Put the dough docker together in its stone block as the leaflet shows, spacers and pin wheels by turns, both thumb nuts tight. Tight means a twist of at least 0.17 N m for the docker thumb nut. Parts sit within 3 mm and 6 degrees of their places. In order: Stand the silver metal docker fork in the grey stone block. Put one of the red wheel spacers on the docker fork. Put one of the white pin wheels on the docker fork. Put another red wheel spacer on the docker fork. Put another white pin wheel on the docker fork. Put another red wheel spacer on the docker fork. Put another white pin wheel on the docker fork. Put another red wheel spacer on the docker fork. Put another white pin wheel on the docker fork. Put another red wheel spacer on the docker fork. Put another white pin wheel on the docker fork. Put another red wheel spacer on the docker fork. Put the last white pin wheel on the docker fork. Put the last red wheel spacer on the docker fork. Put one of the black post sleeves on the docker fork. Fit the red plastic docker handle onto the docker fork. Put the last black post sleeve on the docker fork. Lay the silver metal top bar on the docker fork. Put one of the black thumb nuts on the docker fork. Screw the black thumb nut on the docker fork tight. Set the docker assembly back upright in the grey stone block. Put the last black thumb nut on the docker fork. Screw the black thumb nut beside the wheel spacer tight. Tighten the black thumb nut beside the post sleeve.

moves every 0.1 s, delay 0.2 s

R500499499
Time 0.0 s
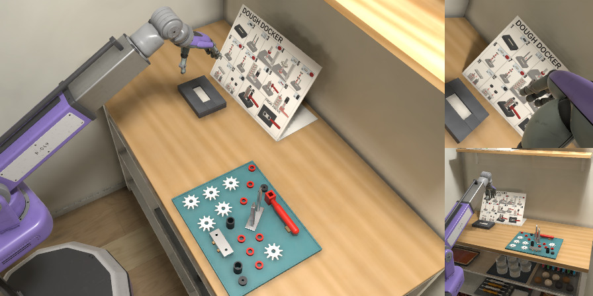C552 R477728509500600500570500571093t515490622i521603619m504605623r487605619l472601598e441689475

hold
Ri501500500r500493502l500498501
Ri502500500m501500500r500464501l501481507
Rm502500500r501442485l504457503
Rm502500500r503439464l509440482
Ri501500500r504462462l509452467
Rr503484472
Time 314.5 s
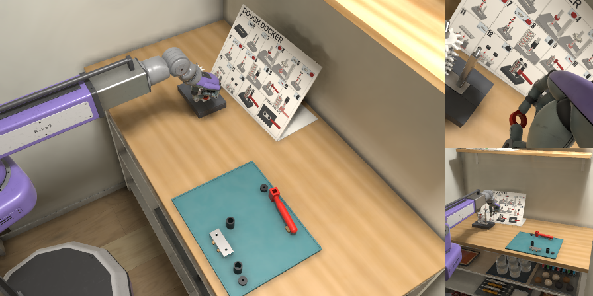C552 R482763505495600496586506551002t518531604i518563605m507533576r492529568l483531561e440712476

R483488526
R488491527500500501500
R494494528
R500497529
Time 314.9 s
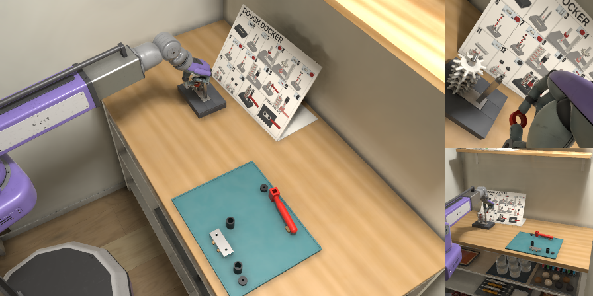C552 R474758516494600496586508550002t518531604i518563605m507533576r492529568l483531561e435708486

R502499529
R503500528
R503500529
R503499527
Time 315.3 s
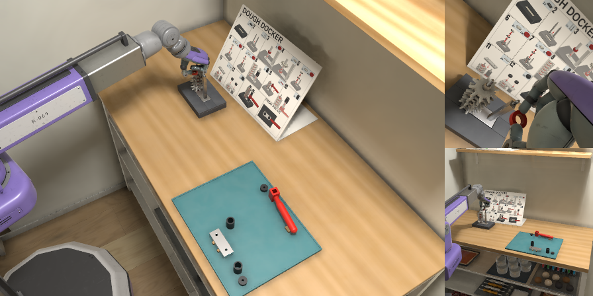C552 R473757528493600495586508550002t518531604i518563605m507533576r492529568l483531561e435706497

R502499524
R501500518
R500502513
R499504508
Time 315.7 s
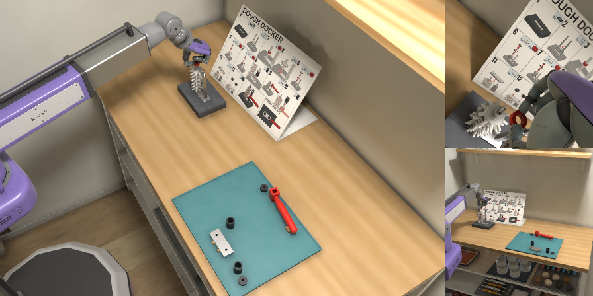C552 R474757540493600495586509550002t518531604i518563605m507533576r492529568l483531561e437706507

R498505504
R499504500
hold
hold
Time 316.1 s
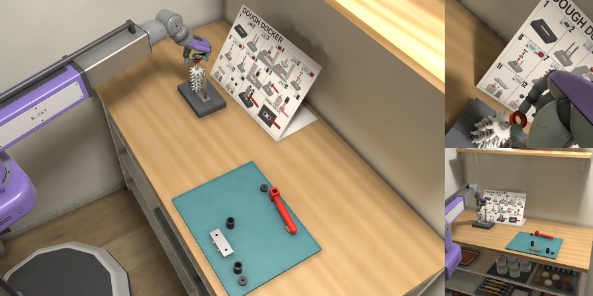C552 R474759544493600496586508550002t518531604i518563605m507533576r492529568l483531561e437708511

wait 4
R500498498
hold
hold
hold
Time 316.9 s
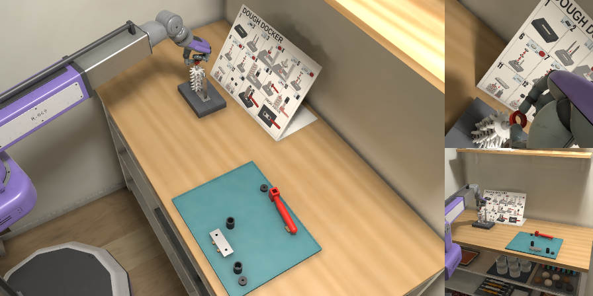C552 R474759544493600496586508550002t518531604i518563605m507533576r492529568l483531561e437709511

R499501499
R499504499
R499506499
R499507499
R500507499
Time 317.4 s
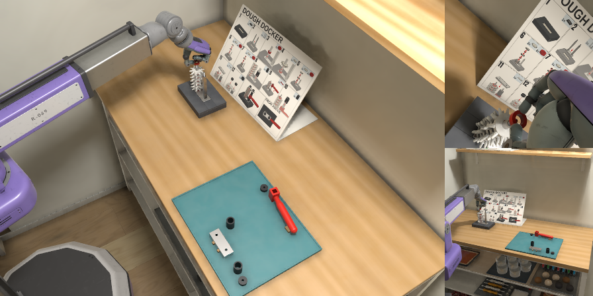C552 R474761544493600496586508550002t518531604i518563605m507533576r492529568l483531561e437709511

R500507499
R500507499
R500506499
R500505499
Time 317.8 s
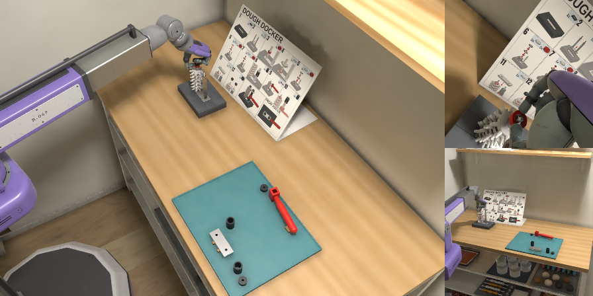C552 R474764544493600496586508550002t518531604i518563605m507533576r492529568l483531561e437712511

R500504499
hold
hold
hold
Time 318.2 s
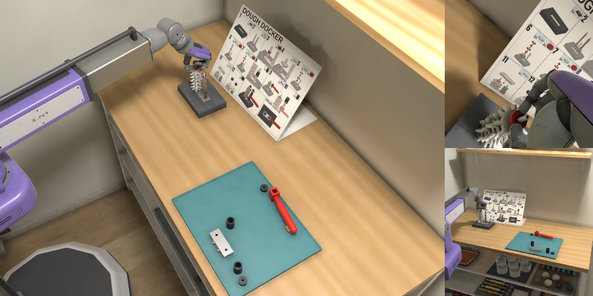C552 R474766544493600496586508550002t518531604i518563605m507533576r492529568l483531561e437714511

Rt500501499i500498499r500500499
Rt500500499i500500499r500500501
Rt500499500i500501500r499500500
Rr500500499
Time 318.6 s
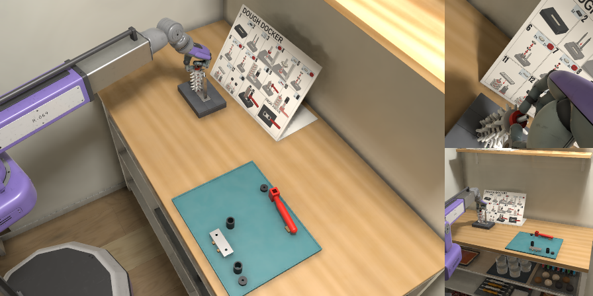C552 R474766544493600496586508550002t518531604i518563605m507533576r492529568l483531561e437714511

Rt500498500i500501500r500500499
Rt500498500i500501500
Rt500494500i499505500m500500501r499500500
Rt499493500i499508500m500501504r500501503l500500502
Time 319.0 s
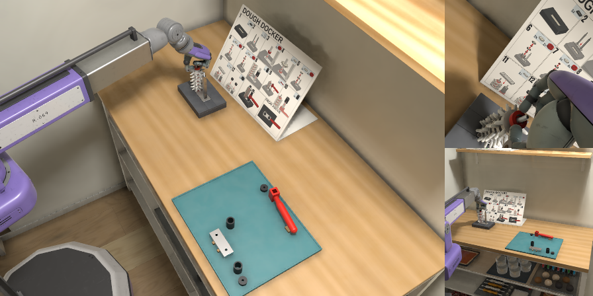C552 R474766544493600496586508550004t518529604i518565605m507533576r492529569l483531561e437714511

Rt499495500m500500506r499502505l500501505
Rm500501506r500502505
Rm500503507r500501503l500501504
Rr500501503
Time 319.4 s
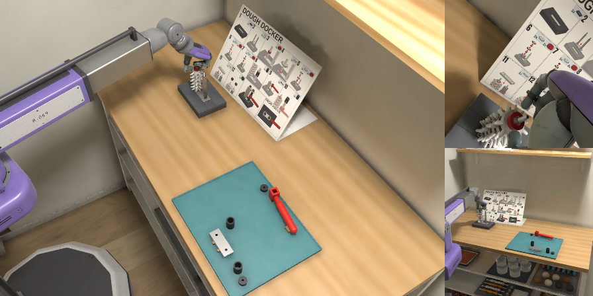C552 R474766544493600496586508550015t517523604i517572605m507533580r492531573l482531564e437714511

Rl500501502
Rl500501502
Rr500500502l500501503
Rl500500503
Rl500500502
R499498498
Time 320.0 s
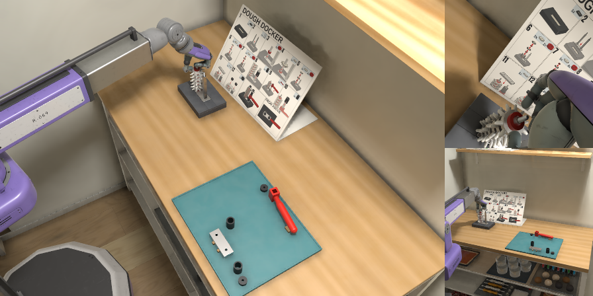C552 R474766544493600496586508550017t517522604i517573605m507536586r492532577l482532569e437714511

R499490498
R499482498
R499477498
R500478495
R502483485501502499500
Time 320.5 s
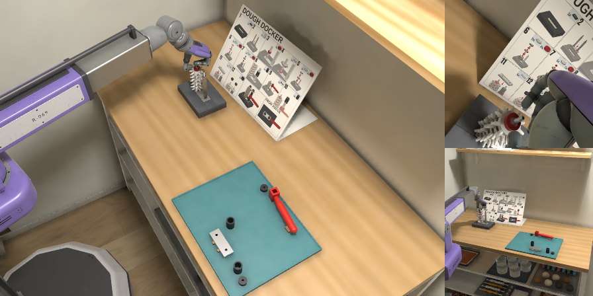C552 R474763544493600496586508550017t517522604i517573605m507536586r492532578l482532570e437712511

R504490473501504497500
R506494462501505496500
R507495456502506496500
R508497454502506497500
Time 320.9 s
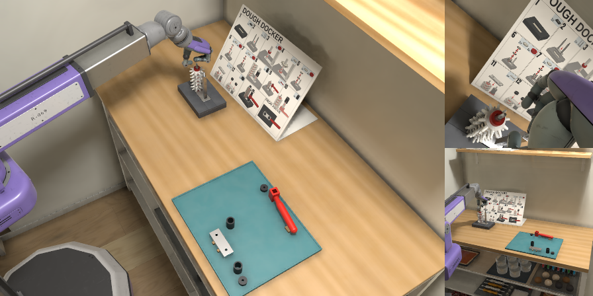C552 R475757538495600497587506548017t517522604i517573605m507536586r492532578l482532570e436706506

R509499453501506497500
R509502454500506498500
R508505454500507499500
R508507454500507500500
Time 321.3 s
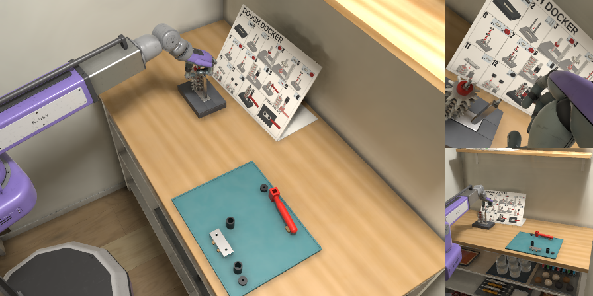C552 R479756521499600500591501541017t517522604i517573605m507536586r492532578l482532570e435707490

R507508455500507500500
R507507455499507500500
R507505455499507500500
R508504455499507500500
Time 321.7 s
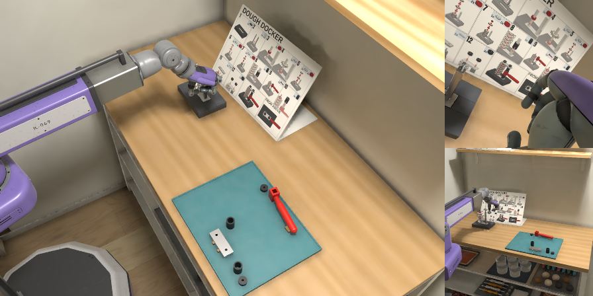C552 R482758502500600500595500532017t517522604i517573605m507536586r492532578l482532570e436710476

R508504454500507500500
R507505455500507500500
R507507455500507500500
R508507456499507500500
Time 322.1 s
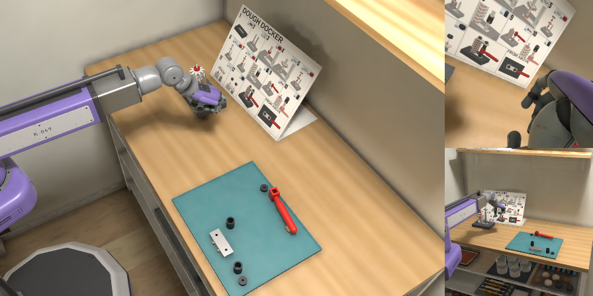C552 R486761484500600500597500523017t517522604i517573605m507536586r492532578l482532570e437712463

R508506457499507500500
R508506456499507500500
R508506456500506500500
R508506456500506500500
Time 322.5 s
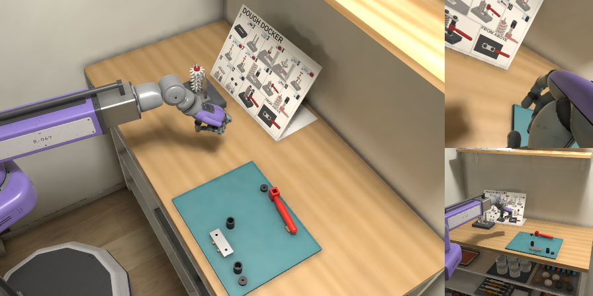C552 R490764466500600500599500513017t517522604i517573605m507536586r492532578l482532570e439714450

R509507455499507500500
R508507455499507500500
R508507455499507500500
R507507455499507500500
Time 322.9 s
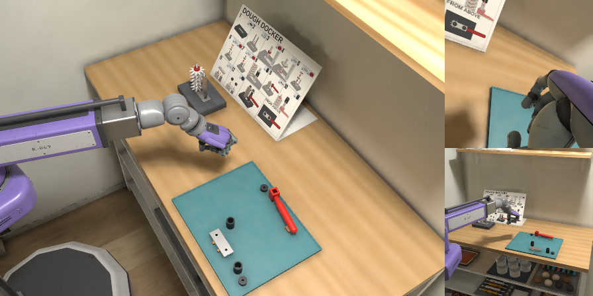C552 R493766448499600500600501504017t517522604i517573605m507536586r492532578l482532570e441716437

R507507457499507500500
R507505457500507499500
R507505457500507499500
R508505457499507500500
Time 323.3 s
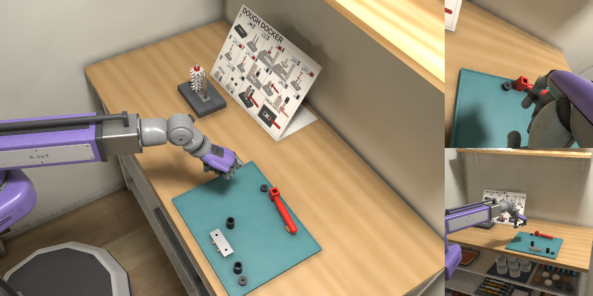C552 R497770430499600500600501494017t517522604i517573605m507536586r492532578l482532570e444719425

R508507458499506500500
R506512465499504500500
R503516473
R503519480500501500500
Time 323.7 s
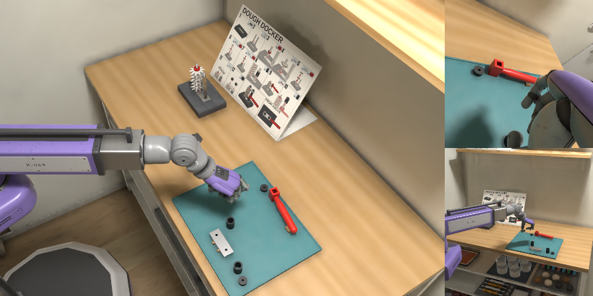C552 R501772413499600500599501485017t517522604i517573605m507536586r492532578l482532570e448721413

R503521482
R502519488
R500517494
R499515499
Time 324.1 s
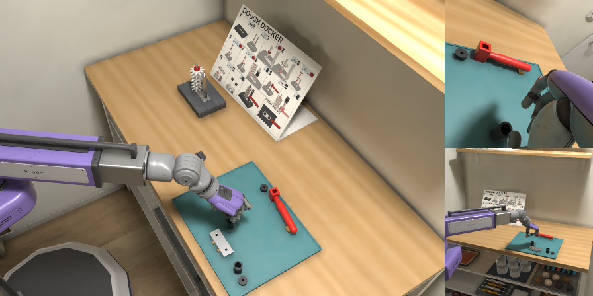C552 R503780404499600500599501483017t517522604i517573605m507536586r492532578l482532570e450727406

R499513500
R499509501
hold
hold
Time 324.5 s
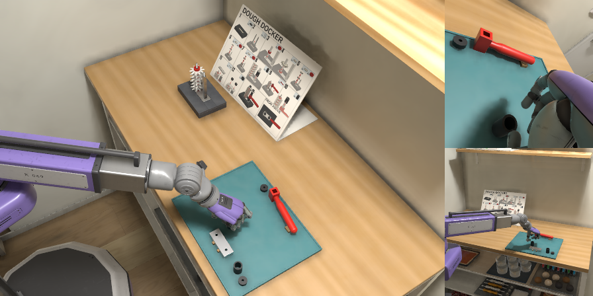C552 R503787402499600500599501483017t517522604i517573605m507536586r492532578l482532570e450733404

hold
hold
hold
R500499501
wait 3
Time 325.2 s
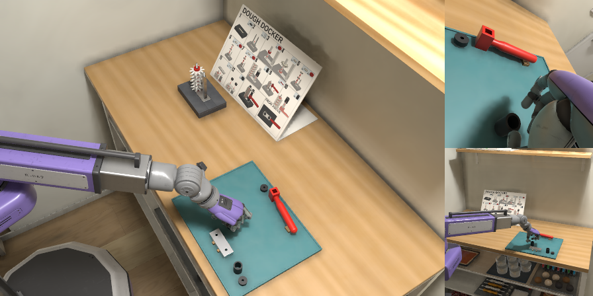C552 R503788402499600500599501483017t517522604i517573605m507536586r492532578l482532570e450734405

R498503500
R498507500
R498508501
R499508501
R499508500
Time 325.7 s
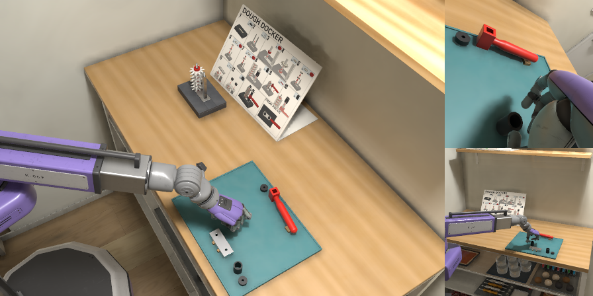C552 R502789402499600500599501483017t517522604i517573605m507536586r492532578l482532570e450735405

R499507500
hold
R500501500
R500500500
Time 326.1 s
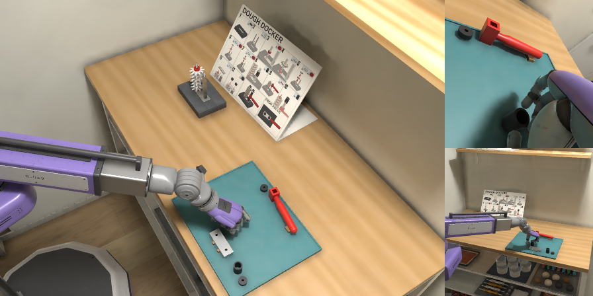C552 R502792403499600500599501483017t517522604i517573605m507536586r492532578l482532570e449738405

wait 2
Rt500503500i500497501
Rt501505499i501496500
Rt501505500i501495500
Ri501495500
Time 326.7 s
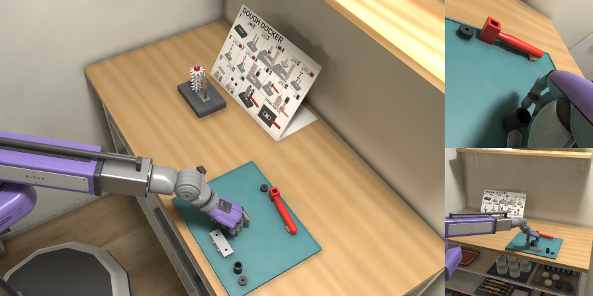C552 R502793403499600500599501483015t517524604i517572605m507536586r492532578l482532570e450738405

Rt500502500i500495500
Rt500502500i500495500
Rt500502500i500495499
Rt500500499i500498499r500499499
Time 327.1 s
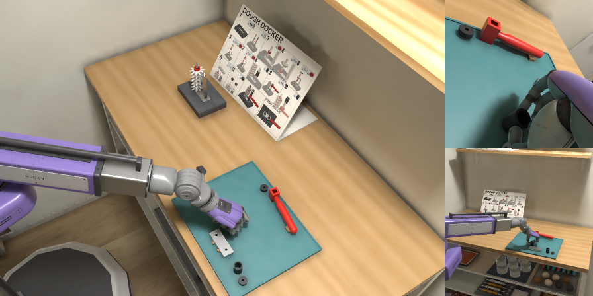C552 R502793403499600500599501483008t517528604i518566605m507536586r492532578l482532570e450738405

Rt500501498i500498498m500499496r500499496l501499497
Rm500498496
Rt501504499i501496498m500498496r500499496l502499496
Rm500498496r500499496l501499496
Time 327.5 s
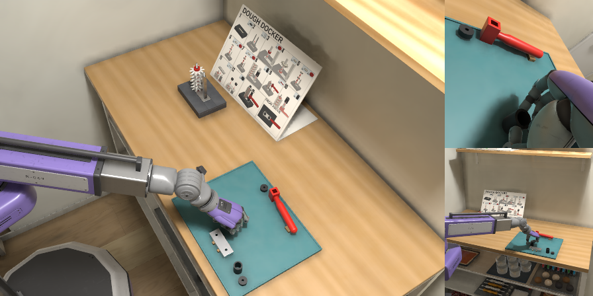C552 R502793403499600500599501483007t517528604i518564605m507536584r492531576l482532569e450738405

Rt500503499m500498496r500499496
Rm500499496r500499496l501500497
Rm500500497r500499496
hold
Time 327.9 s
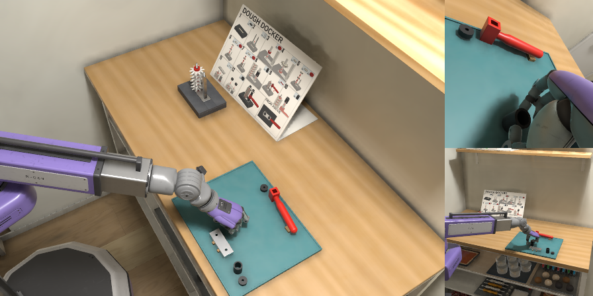C552 R502793403499600500599501483005t518529604i518564605m507533579r492530572l483530564e450738405

Rm500500498r500500497l500500499
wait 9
R500495500
R500491500
R500488501
R500488503500499500500
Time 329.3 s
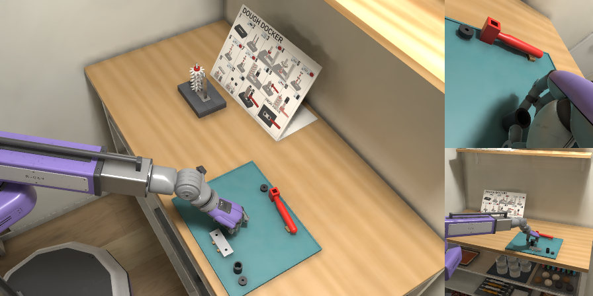C552 R502792403499600500599501483004t518529604i518565605m507533576r492529569l483531561e450738405

R499485505
R498482507500498500500
R498478510500497500500
R497478513500496500500
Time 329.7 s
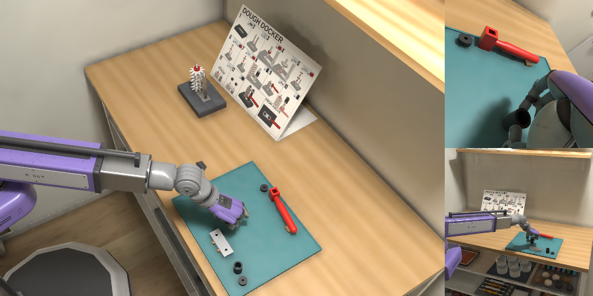C552 R502788404499600500599501484004t518529604i518565605m507533576r492529569l483531561e450734406

R495482520500495500500
R494487527499494500500
R493490532500494500500
R493490534500494500500
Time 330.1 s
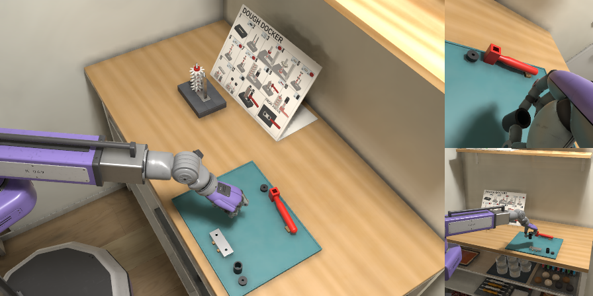C552 R501779409499600500599501489004t518529604i518565605m507533576r492529569l483531561e448727409

R493490535500494501500
R493491534500494501500
R492491534500493501500
R492490533500493500500
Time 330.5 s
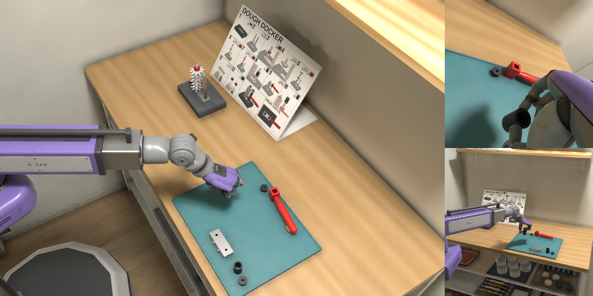C552 R498775422499600499600501498004t518529604i518565605m507533576r492529569l483531561e445723418

R493490534501494500500
R494491534501494500500
R495491534500493501500
R494490534500493501500
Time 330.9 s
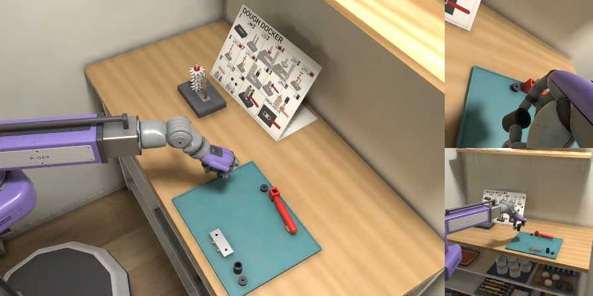C552 R495772436499600498600501507004t518529604i518565605m507533576r492529569l483531561e443720428

R493489535500494500500
R492489535500494500500
R492490534500493500500
R493490534501493501500
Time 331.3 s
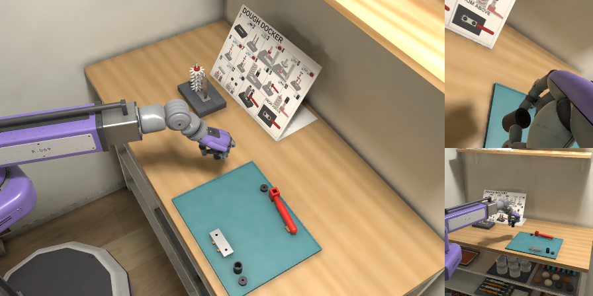C552 R492768451498600498599502516004t518529604i518565605m507533576r492529569l483531561e442717438

R493490534501494501500
R493490534500494501500
R492490533500494500500
R493490532501493500500
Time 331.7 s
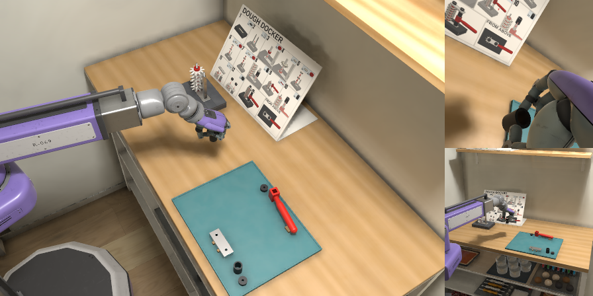C552 R489764465498600497597503525004t518529604i518565605m507533576r492529569l483531561e440714447

R493490532501493500500
R493490533500494501500
R493491534500494501500
R494491534500494500500
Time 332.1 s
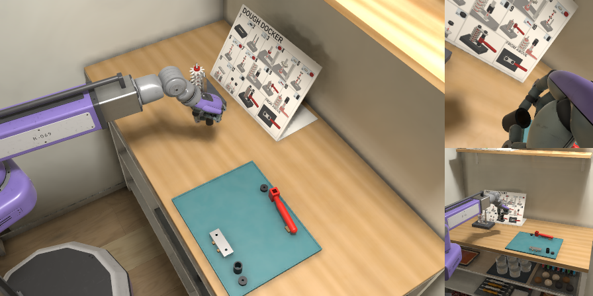C552 R486760478498600497594503534004t518529604i518565605m507533576r492529569l483531561e439710457

R493491534501493500500
R492491533501493500500
R492491533500494501500
R492490534500494501500
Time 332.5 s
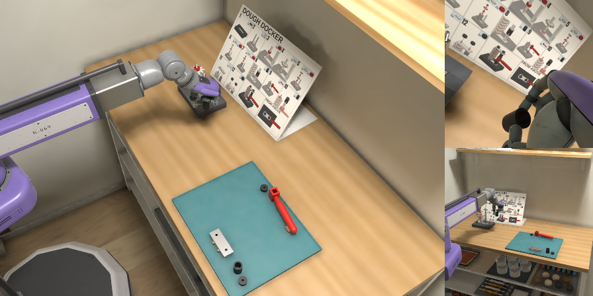C552 R483757493498600496591504542004t518529604i518565605m507533576r492529569l483531561e438707467

R495492532500495500500
R497495531501496500500
R500498530
R501499530
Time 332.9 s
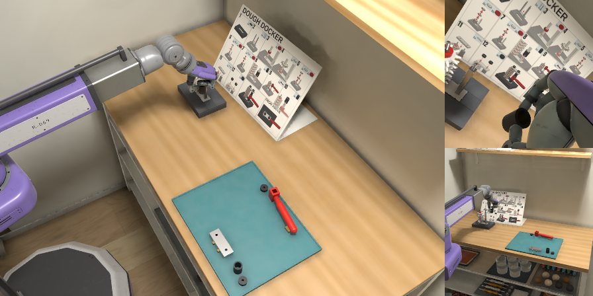C552 R480753506497600496587504549004t518529604i518565605m507533576r492529569l483531561e438704478

R502500530
R502499529
R502499528
R501499526
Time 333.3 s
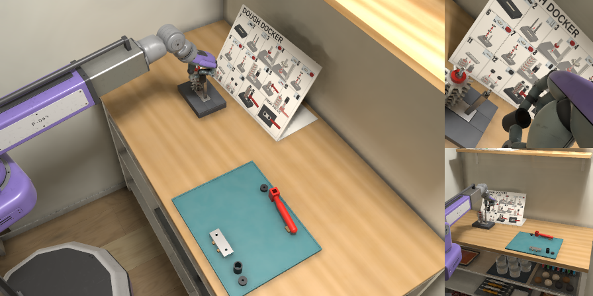C552 R480753519497600496586504551004t518529604i518565605m507533576r492529569l483531561e439704489

R501501521
R501502514
R501504507
R500505503
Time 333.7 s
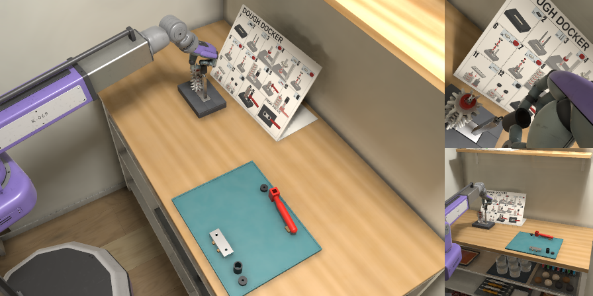C552 R481753530497600496586504551004t518529604i518565605m507533576r492529569l483531561e440704498

hold
hold
R499499499
hold
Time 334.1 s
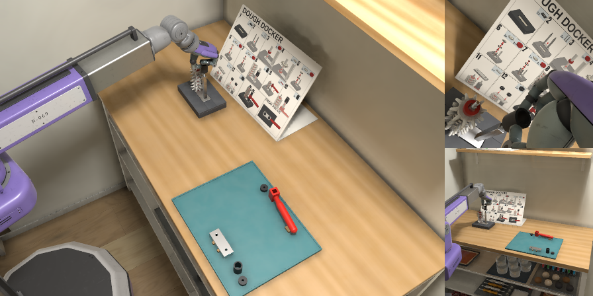C552 R481755532497600496586504551004t518529604i518565605m507533576r492529569l483531561e441706501

hold
R500499499
hold
R500499498
hold
R500499498
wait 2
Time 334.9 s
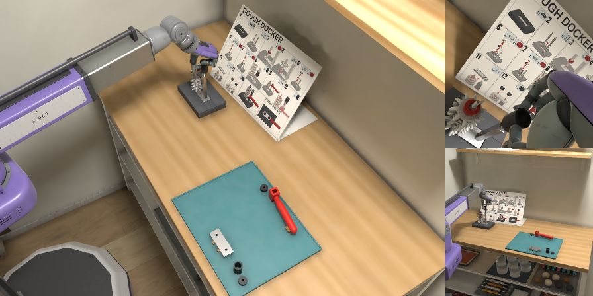C552 R481756532497600496586504551004t518529604i518565605m507533576r492529569l483531561e441706500

hold
R499501498
R498503498
R499504499
R499505499
R499506499
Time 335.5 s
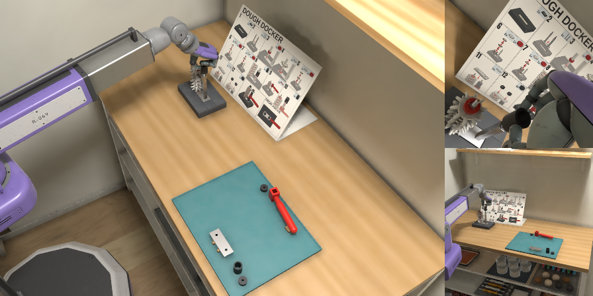C552 R481756532497600496586504551004t518529604i518565605m507533576r492529569l483531561e441707500

R499506499
R500504499
hold
hold
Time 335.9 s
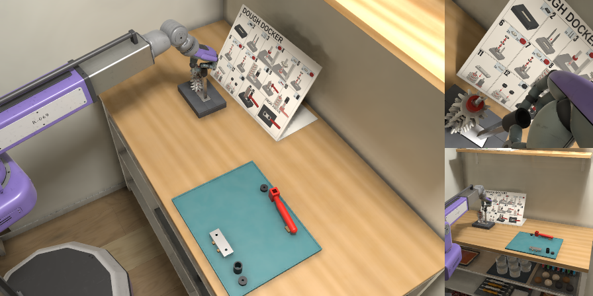C552 R481759532497600496586504551004t518529604i518565605m507533576r492529569l483531561e440709500

hold
R499500499
R499502499
R499504499
R500504499
